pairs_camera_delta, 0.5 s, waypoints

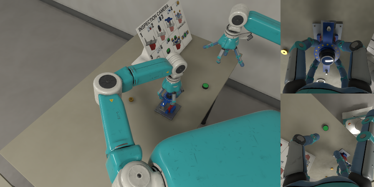R 380 -167 996, 0 62 78, -64 60 -48, 50, tips 0 -32 123, 93 0 111, 0 32 123, -95 0 110. L 138 15 1005, 0 62 79, 98 -14 11, 51, tips 0 32 123, 33 0 123, 0 -33 123, -32 0 123. Camera 897, 0 -62 -78

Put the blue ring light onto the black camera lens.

R: position x=+0 y=+0 z=+0 grip=+1 thumb thumb_x=+0 thumb_y=+0 thumb_z=+0 index index_x=+3 index_y=+0 index_z=-3 middle middle_x=+0 middle_y=+0 middle_z=+0 ring ring_x=-2 ring_y=+0 ring_z=-1 | L: position x=+2 y=+4 z=+4 grip=-15 thumb thumb_x=+0 thumb_y=-21 thumb_z=-8 index index_x=-32 index_y=-4 index_z=-15 middle middle_x=+1 middle_y=+33 middle_z=-16 ring ring_x=+31 ring_y=-4 ring_z=-14
